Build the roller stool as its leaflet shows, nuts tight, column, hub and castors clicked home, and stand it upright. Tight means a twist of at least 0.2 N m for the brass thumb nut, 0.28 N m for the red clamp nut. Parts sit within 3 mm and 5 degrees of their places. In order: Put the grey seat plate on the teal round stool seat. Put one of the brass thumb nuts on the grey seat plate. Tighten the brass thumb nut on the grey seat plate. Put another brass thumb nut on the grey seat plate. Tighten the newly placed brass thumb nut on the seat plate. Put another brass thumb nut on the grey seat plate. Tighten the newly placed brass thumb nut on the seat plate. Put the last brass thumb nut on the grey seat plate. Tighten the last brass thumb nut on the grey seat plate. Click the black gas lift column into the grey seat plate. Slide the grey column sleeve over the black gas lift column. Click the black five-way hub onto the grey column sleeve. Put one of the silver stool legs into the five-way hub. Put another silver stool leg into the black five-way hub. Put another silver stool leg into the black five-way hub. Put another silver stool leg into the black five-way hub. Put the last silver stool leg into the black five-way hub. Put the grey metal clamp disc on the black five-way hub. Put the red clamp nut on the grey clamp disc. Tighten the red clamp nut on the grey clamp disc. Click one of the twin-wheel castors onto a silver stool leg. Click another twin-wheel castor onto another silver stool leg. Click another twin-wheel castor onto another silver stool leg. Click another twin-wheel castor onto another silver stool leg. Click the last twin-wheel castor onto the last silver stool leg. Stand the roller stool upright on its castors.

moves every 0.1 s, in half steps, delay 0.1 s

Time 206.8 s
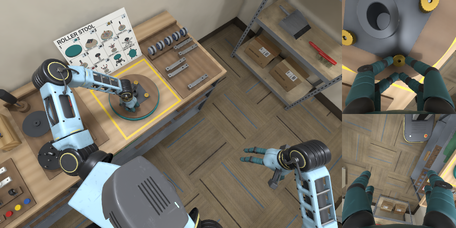C569 R596669268500600500414500552112t519434631i519566631m481566631r481434631e609648200 L464754355500600500584500446020t519518631i519482631m481493627r481507627e416644334

L486498519500656500500
L491498521500654500500e505498502
L496498523500654500500
L499498513502600499500t500495499i500508498m500501500r500499500
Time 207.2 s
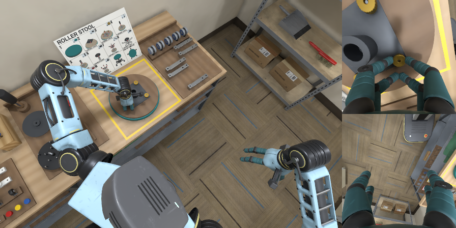C569 R596669268500600500414500552112t519434631i519566631m481566631r481434631e609648200 L462754359500600499498499400020t519518631i519482631m481493627r481507627e414645333

L497498499502506499500t500499500i500499500m500501500r500501500
L499498486502420499500t500502500i500498500m500498500r500502500
L500498478500370500500t500504500i500496500m500496500r500504500
L506498476500352500500t500504499i500496499m500495500r500504500
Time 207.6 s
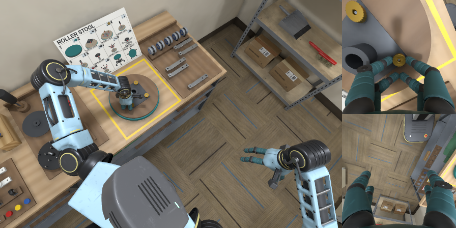C569 R596669268500600500414500552112t519434631i519566631m481566631r481434631e609648200 L462754358500600500518500402025t519521631i519479631m481492627r481509627e415643333

L511498479500346500500
L516498481500346500500t500501500i500499500m500492502r500507502
L519498484500344500500m500491502r500509502
L521500487500346500500m500491503r500509503
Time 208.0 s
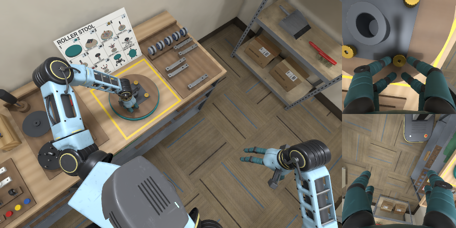C569 R596669268500600500414500552112t519434631i519566631m481566631r481434631e609648200 L465754355500600500588500452030t519523631i519477631m481484629r481515629e419641334

L521500494500346500500m500493502r500507502
L522500500500346500500
L521498505500344500500e526498507
L521498509502344499500r500502501e516510507
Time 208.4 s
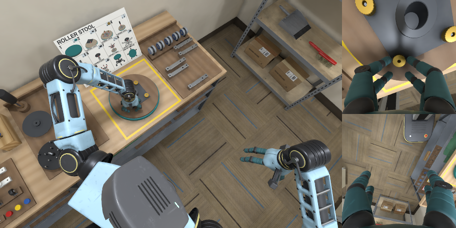C569 R596669268500600500414500552112t519434631i519566631m481566631r481434631e609648200 L468754354499600500596501529030t519523631i519477631m481478631r481522631e424639335

L518498512502346499500
L511500517500346500500t500495500i500505500m500504500r500496500
L508498520500346500500r500495500e510508504
L503498514500400500500t500495500i500505500r500495500e499510503
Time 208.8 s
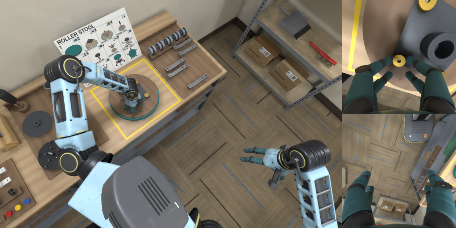C569 R596669268500600500414500552112t519434631i519566631m481566631r481434631e609648200 L471754357499600500526500596024t519520631i519480631m481480631r481520631e428639336

L499498498502496499500t499495500i500502500m500504501r500495500e487512501
L494500485502582499500t499500500i500501500m500504501
L489500478500630500500t500497499i500507498m500504499r500495499
L487500479500648500500t500493497i500513495m500508496r500491496
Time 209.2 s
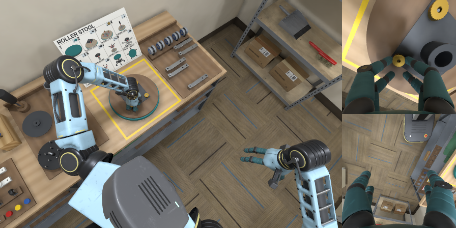C569 R596669268500600500414500552112t519434631i519566631m481566631r481434631e609648200 L471754357500600500545500589023t518519632i519480632m481484631r481515631e425641336

L483500483500652500500t500489496i500517494m500511495r500488495e477504496
L480498487500654500500i500515494
L477498490500654500500t500489496i500516494m500507497r500493497
L474498495500654500500
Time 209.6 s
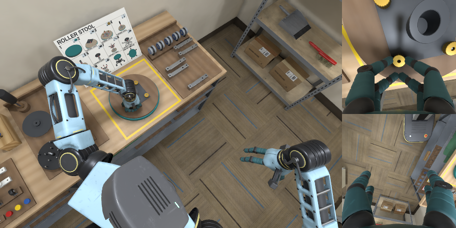C569 R596669268500600500414500552112t519434631i519566631m481566631r481434631e609648200 L468754354500600500595500532020t519518631i519482631m481492627r481506627e422641335

L475498501500654500500m500503499r500497499
L477498507500654500500
L478498511500656500500
L482498516500656500500
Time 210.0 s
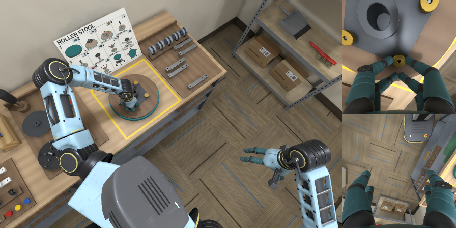C569 R596669268500600500414500552112t519434631i519566631m481566631r481434631e609648200 L464754355500600500577500437020t519518631i519482631m481493627r481506627e416643334

L486498519500654500500
L491498521500654500500
L496498523500654500500
L500498515502602499500t500495498i500508497m500502499r500498499
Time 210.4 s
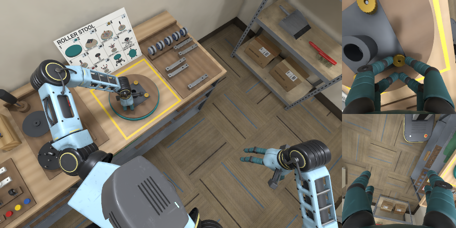C569 R596669268500600500414500552112t519434631i519566631m481566631r481434631e609647200 L462754359500600499499499400020t519518631i519482631m481493627r481506627e414645333

L498498501502506499500t500499500i500499500m500500499r500500499
L499498486500420500500t500502500i500498500m500498500r500502500
L500498478500370500500t500504500i500496500m500496500r500504500
L506498476500352500500t500504500i500495500m500495501r500505501
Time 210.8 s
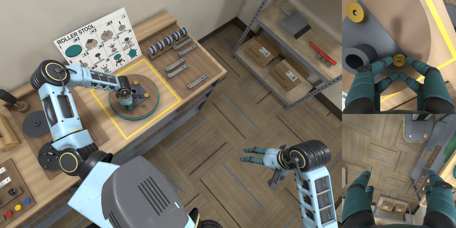C569 R596669268500600500414500552112t519434631i519566631m481566631r481434631e609647200 L462754358500600500508500400024t519520631i519480631m481491627r481507627e414645333

L510498477500346500500
L513498480500344500500t500501500i500499500m500494502r500508502
L519500484500344500500m500492502r500509502
L522500489500346500500m500492502r500509502
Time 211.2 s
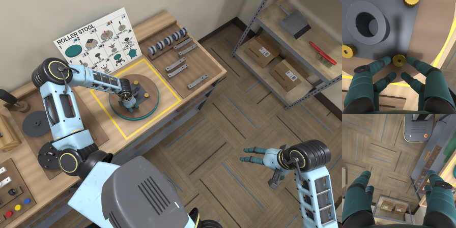C569 R596669268500600500414500552112t519434631i519566631m481566631r481434631e609647200 L465754355500600500588500453031t519523631i519476631m481484629r481515629e418641334

L523500493500346500500m500493502r500507502
L521498498500346500500
L521498505500346500500m500497501r500503501
L519498510500346500500e528498506
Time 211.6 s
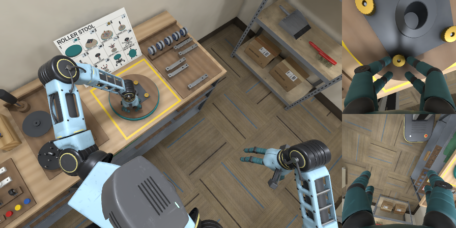C569 R596669268500600500414500552112t519434631i519566631m481566631r481434631e609647200 L469754355500600500592500539030t519523631i519477631m481478631r481522631e424639335

L516500513500346500500e519504505
L513500516500346500500t500495500i500505500m500505500r500496500
L508498520500346500500m500505500e510508504
L505498517502372499500t500495500i500505500r500496500e503508503
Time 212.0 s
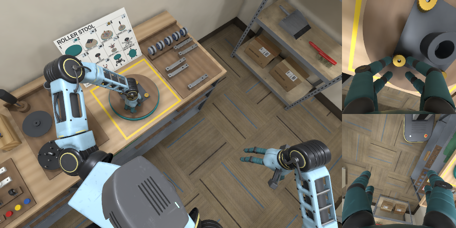C569 R596669268500600500414500552112t519434631i519566631m481566631r481434631e609648200 L471754357500600500537500593026t519521631i519479631m481479631r481521631e427639336

L500498511502420499500t500501500i500501500m500504500r500496500
Lt500498499i500504498m500503499r500497499
L498500501500488500500t500494498i500510497m500508498r500493498
Lt500490496i500515494m500512495r500488495
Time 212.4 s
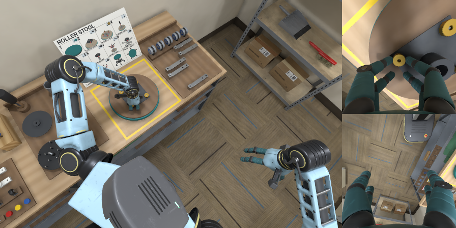C569 R596669268500600500414500552112t519434631i519566631m481566631r481434631e609648200 L471754359500600500492500600022t519520631i519481631m481484631r481516630e427640336

Lt500490497
L499498498500508500500t500490497i500515495m500508497r500492497
L498498490500550500500
L497498482500598500500m500503499
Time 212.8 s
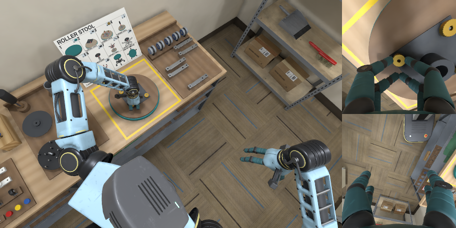C569 R596669268500600500414500552112t519434631i519566631m481566631r481434631e609648200 L471754359500600500499500600020t519518630i519482631m481494627r481507627e427641336

L493498477500634500500
L489498477500648500500
L484498481500652500500
L479498485500654500500
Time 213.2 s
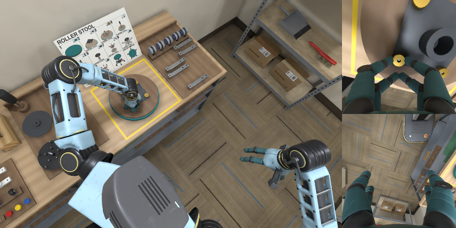C569 R596669268500600500414500552112t519434631i519566631m481566631r481434631e609648200 L470754356500600500564500577020t519518630i519482631m481494627r481507627e424641336

L476498488500654500500
L476498492500654500500
L474498500500654500500
L476498505500654500500
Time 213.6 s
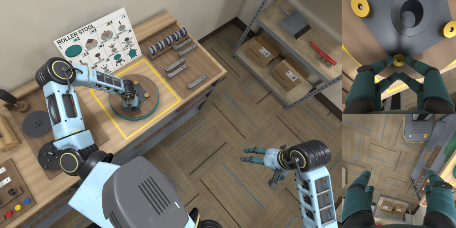C569 R596669268500600500414500552112t519434631i519566631m481566631r481434631e609648200 L467754354500600500600500499020t519518631i519482631m481494627r481507627e419642334

L478498509500654500500
L480498514500656500500
L484498519500656500500
L488498520500654500500
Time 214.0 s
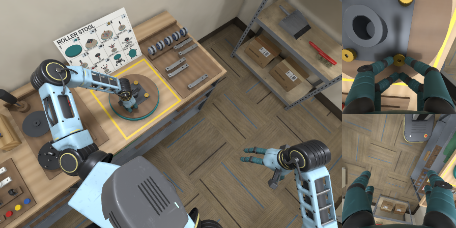C569 R596669268500600500414500552112t519434631i519566631m481566631r481434631e609648200 L463754356500600500552500414020t519518631i519482631m481494627r481507627e414644333

L494498522500654500500e508500503
L499498520500638500500t500493498i500511496m500502499r500498499
L498498507502556499500t500498500i500504499m500501500r500499500
L499498492502460499500t500501500i500499500m500499500r500501500
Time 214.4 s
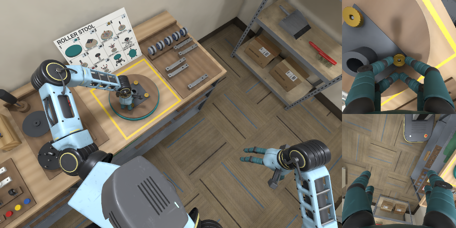C569 R596669268500600500414500552112t519434631i519566631m481566631r481434631e609648200 L462754360500600500481500402020t519519631i519482631m481494627r481507627e415645333

L499498481500388500500t500503500i500497500m500497500r500503500
L504500477500358500500t500504500i500495500m500495500r500505500
L508500476500348500500
L513500480500346500500
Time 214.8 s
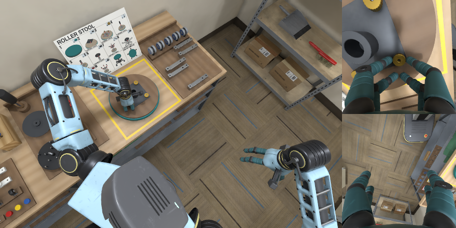C569 R596669268500600500414500552112t519434631i519566631m481566631r481434631e609648200 L463754356500600500549500413029t519523631i519477631m481490627r481511627e417642333

L516500481500346500500i500499500m500492502r500507502
L520500486500346500500m500491503r500509503
L520500492500346500500m500491503r500509503e535490508
L522500496500346500500m500494502e535492508
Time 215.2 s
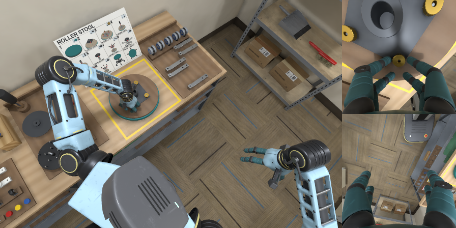C569 R596669268500600500414500552112t519434631i519566631m481566631r481434631e609648200 L466754354500600500599500484030t519523631i519476631m481481630r481519630e422639334

L522500502500346500500m500496501r500504501e526500507
L520498507500346500500e517506506
L518498512500346500500e517504506
L515498516500346500500t500495500i500505500m500504500r500496500e519502505
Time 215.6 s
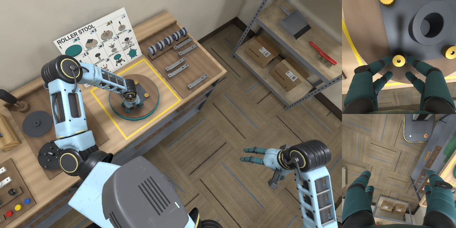C569 R596669268500600500414500552112t519434631i519566631m481566631r481434631e609648200 L470754355500600500574500567030t519523631i519476631m481478631r481522631e426639336

L512500519500346500500e513508506
L507500519502362499500t500495500i500505500m500505500e510508504
L502498506502444499500t500495500i500501500m500504500r500496500e496508501
L496498491500540500500t500498499i500503499m500501500r500499500
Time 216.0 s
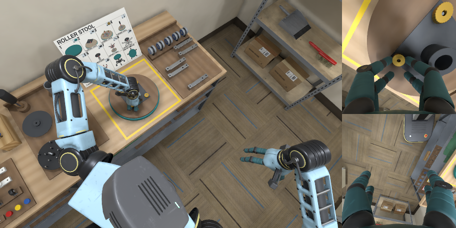C569 R596669268500600500414500552112t519434631i519566631m481566631r481434631e609648200 L472754358500600500511500599023t519519631i519480632m481482631r481519631e427640336

L490498480500612500500t500495498i500509497m500506498r500494498
L487500477500642500500t500492497i500515495m500511496r500489496
L484500481500652500500t500490496i500516494m500512495r500488495e477504496
L481498484500654500500t500489496m500510496r500490496e479502495
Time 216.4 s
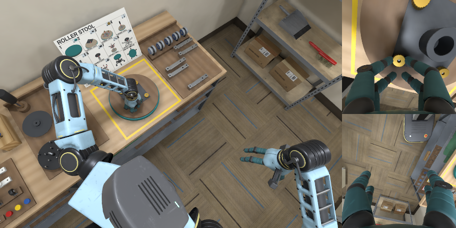C569 R596669268500600500414500552112t519434631i519566631m481566631r481434631e609648200 L470754356500600500564500577020t519518631i519482631m481490629r481511628e424641336

L479498489500654500500m500505498r500495498
L476498492500654500500
L474498500500654500500
L475498503500654500500
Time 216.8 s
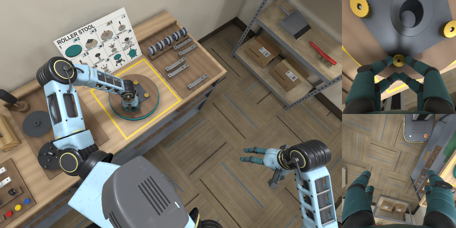C569 R596669268500600500414500552112t519434631i519566631m481566631r481434631e609648200 L466754354500600500599500487020t519518631i519482631m481494627r481507627e419642334

L478498509500654500500
L480498514500656500500
L484498519500656500500
L488498520500654500500
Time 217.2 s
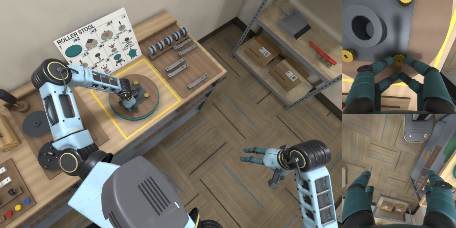C569 R596669268500600500414500552112t519434631i519566631m481566631r481434631e609648200 L463754356500600500551500414020t519518631i519482631m481494627r481507627e415644333

L494498522500654500500
L499498520500638500500t500492497i500512496m500502499r500498499
L498498507502556499500t500497499i500504499m500501500r500499500
L499498492502460499500t500501500i500499500m500499500r500501500
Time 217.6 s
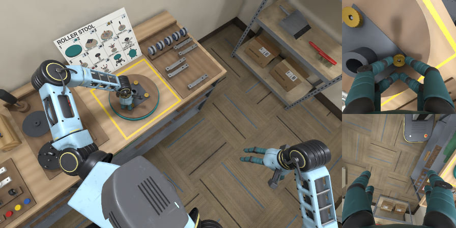C569 R596669268500600500414500552112t519434631i519566631m481566631r481434631e609648200 L462754359499600500482500402020t519518631i519482631m481494627r481507627e414645333

L499498481500388500500t500503500i500497500m500497500r500503500
L504498477500358500500t500505500i500495500m500495500r500505500
L508498477500348500500
L513498480500346500500t500502500
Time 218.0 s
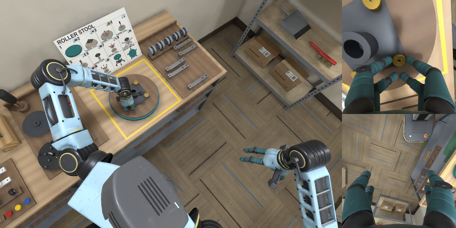C569 R596669268500600500414500552112t519434631i519566631m481566631r481434631e609648200 L463754357500600500539500408028t519522631i519478631m481490627r481510627e415644333

L514500481500346500500i500500499m500492502r500507502
L518500486500346500500i500501500m500491503r500508503
L520500490500346500500m500491503r500509503
L522498496500344500500m500494502
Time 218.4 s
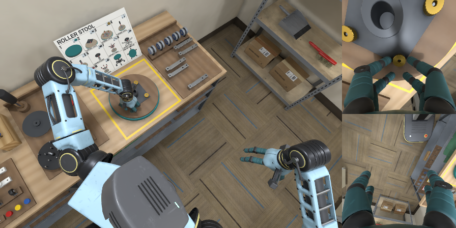C569 R596669268500600500414500552112t519434631i519566631m481566631r481434631e609648200 L466754354500600500596500473030t519523631i519477631m481483629r481517629e419641334

L522498502500344500500m500496501r500504501
L522498506500346500500e528498506
L520500512500346500500r500502501e522504506
L515500516500346500500t500495500i500505500m500504501r500497501e524502506
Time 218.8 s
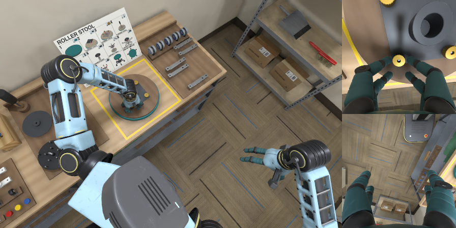C569 R596669268500600500414500552112t519434631i519566631m481566631r481434631e609648200 L470754355500600500581500558030t519523631i519477631m481478631r481522630e425639335

L510498520502346499500e515506505
L505498519502354499500t500495500i500505500r500495500e508506503
L503498514500396500500t499500500i500500499m500505500r500495500e503508503
L500500506500444500500t500497499i500506498m500505498r500495498e501504502
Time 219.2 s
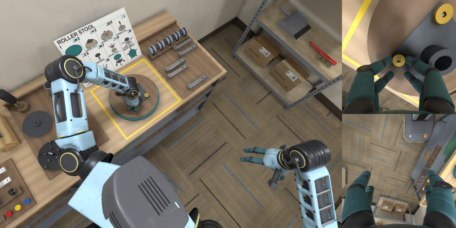C569 R596669268500600500414500552112t519434631i519566631m481566631r481434631e609648200 L471754359500600500501500600023t519519631i519480631m481482632r481518631e427640336

Lt500493497i500511496m500510496r500491496
Lt500490497i500515495m500513495r500488495
Lt500491497m500510496
Lt500490497i500515495m500507497r500493498
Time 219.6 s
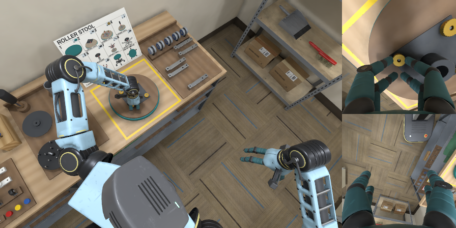C569 R596669268500600500414500552112t519434631i519566631m481566631r481434631e609648200 L471754359500600500492500600020t519518630i519482631m481494627r481508627e427640336

L498498494500526500500
L497498486500574500500
L495498481500618500500t500491497
L489498478500642500500
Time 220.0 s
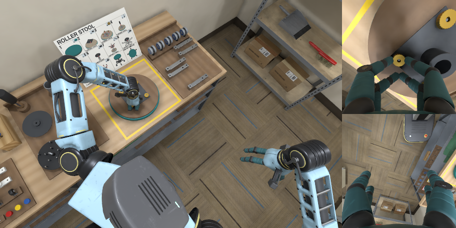C569 R596669268500600500414500552112t519434631i519566631m481566631r481434631e609648200 L471754357500600500526500597020t519518630i519482631m481494627r481507627e426641336

L485498478500650500500
L480498482500652500500
L478498487500654500500
L476498492500654500500
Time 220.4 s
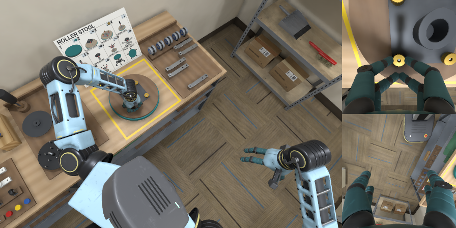C569 R596669268500600500414500552112t519434631i519566631m481566631r481434631e609648200 L469754354500600500591500542020t519518630i519482631m481494627r481507627e421642335

L475498497500654500500
L475498501500654500500
L477498507500654500500
L479498513500654500500
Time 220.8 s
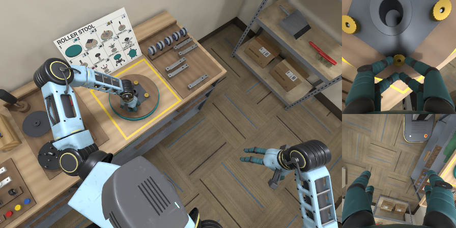C569 R596669268500600500414500552112t519434631i519566631m481566631r481434631e609648200 L465754354500600500589500455020t519518630i519482631m481494627r481507627e416643334

L482498516500654500500
L487498520500654500500
L492498523500656500500e503500501
L496498523500656500500e508502503
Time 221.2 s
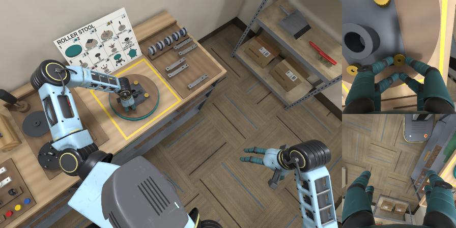C569 R596669268500600500414500552112t519434631i519566631m481566631r481434631e609648200 L463754357499600500532500405020t519518630i519482631m481494627r481507627e414645333

L500498515502602499500t500495499i500507498m500502500r500499500e508500503
L499498498502506499500t500499500i500499500m500501500r500500501
L499498486500418500500t500502500i500498500m500498500r500502500
L502500478500368500500t500504500i500496500m500496500r500504500
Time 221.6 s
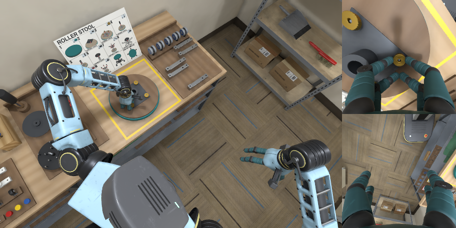C569 R596669268500600500414500552112t519434631i519566631m481566631r481434631e609648200 L462754359500600500498500400023t519519631i519480631m481493628r481508628e415644333

L506500476500350500500i500496500m500495500r500504500
L510500477500346500500
L513500480500346500500t500500499i500499500m500492501r500507501
L517500483500346500500t500500499m500491502r500509502
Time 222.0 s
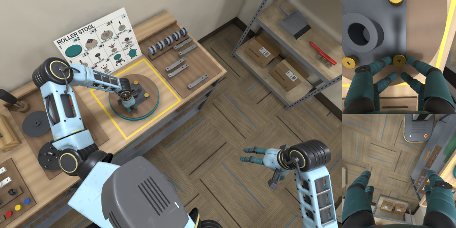C569 R596669268500600500414500552112t519434631i519566631m481566631r481434631e609648200 L464754356500600500568500426029t519523631i519477631m481489628r481512628e417642334

L521500487500346500500t500501500m500491503r500509502
L521500494502346499500t500501501m500493502r500507502
L523500499502346499500e533494506
L521498505500346500500m500497501e517506506
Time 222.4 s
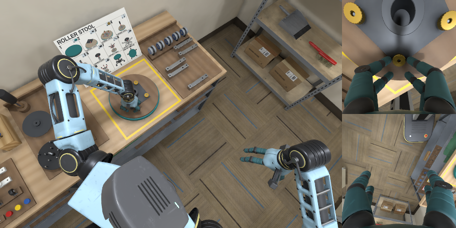C569 R596669268500600500414500552112t519434631i519566631m481566631r481434631e609648200 L468754354500600500598500518030t519523631i519477631m481479630r481521631e425639335

L519498510500346500500e513508506
L516498513500346500500r500501500
L512500519500346500500t500495500i500505500m500505500r500496500e524502506
L510498520500346500500e510508504
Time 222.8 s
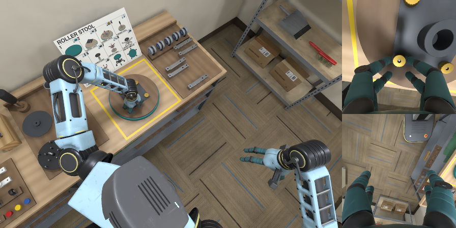C569 R596669268500600500414500552112t519434631i519566631m481566631r481434631e609648200 L470754356499600500557500582030t519523631i519477631m481477631r481522631e426639336

Lt500495500i500505500m500505500r500496500e493514503
L499498498502494499500t500495500i500501500m500505500r500496500
L493500488502580499500t500497499i500504499m500503499r500497499
L490500480500630500500t500494497i500510496m500508497r500492497
